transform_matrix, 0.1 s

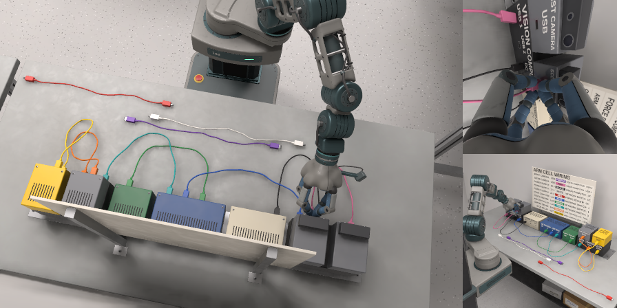R 655 344 123, 69 0 -72, 47 -75 46, 9, tips 0 -20 155, 9 0 151, 0 8 151, -19 0 156. Base. Camera 926 153 1248, -33 -5 -94, -17 98 1
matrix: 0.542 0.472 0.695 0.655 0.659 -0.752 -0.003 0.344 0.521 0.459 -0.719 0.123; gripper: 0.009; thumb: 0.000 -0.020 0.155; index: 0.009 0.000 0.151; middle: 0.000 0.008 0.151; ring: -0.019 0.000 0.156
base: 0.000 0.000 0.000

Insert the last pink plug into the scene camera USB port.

matrix: 0.543 0.472 0.694 0.654 0.659 -0.752 -0.003 0.343 0.521 0.459 -0.720 0.123; gripper: 0.000; thumb: 0.000 -0.008 0.149; index: -0.003 0.000 0.143; middle: 0.000 -0.004 0.143; ring: 0.000 0.000 0.145
